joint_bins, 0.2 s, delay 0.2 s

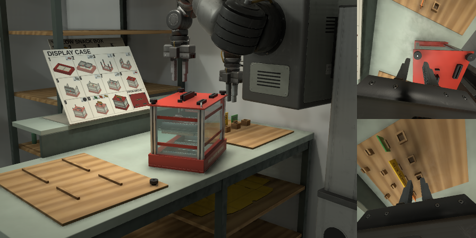R joints 101 24 -123 64 -68 21 41, 642 -318 147, 0 0 -100, -100 0 0, 20. L joints 115 -12 -128 60 -63 42 -87, 606 -4 265, 0 0 -100, -94 -33 0, 34. Torso joints 805. Base. Camera -587 957 454, 76 -61 -22, -63 -78 0

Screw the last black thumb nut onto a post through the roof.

128 128 128 128 128 128 128 47 130 149 140 157 122 112 154 89 128 128 128 128
